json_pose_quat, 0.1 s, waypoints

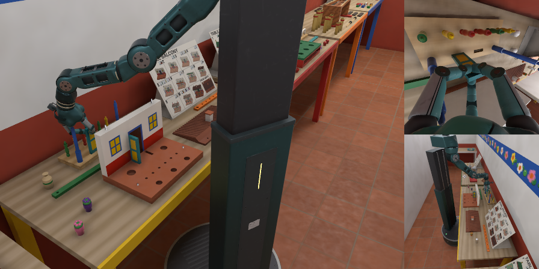R 371 404 121, 27 -42 -87, -2 -90 43, 4, tips 0 -7 149, 6 3 151, -15 9 153. Base. Camera -789 553 774, 74 -42 -53, -49 -87 0
{"arm": {"position": [0.371, 0.404, 0.121], "rotation": [0.220, 0.966, 0.021, 0.134], "gripper": 0.004, "thumb": [0.000, -0.007, 0.149], "index": [0.006, 0.003, 0.151], "middle": [-0.015, 0.009, 0.153]}, "base": [0.000, 0.000, 0.000]}

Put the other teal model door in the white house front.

{"arm": {"position": [0.371, 0.404, 0.131], "rotation": [0.222, 0.965, 0.025, 0.135], "gripper": 0.006, "thumb": [0.000, 0.005, 0.142], "index": [-0.015, -0.008, 0.135], "middle": [0.010, -0.006, 0.136]}, "base": [0.000, 0.000, -0.001]}
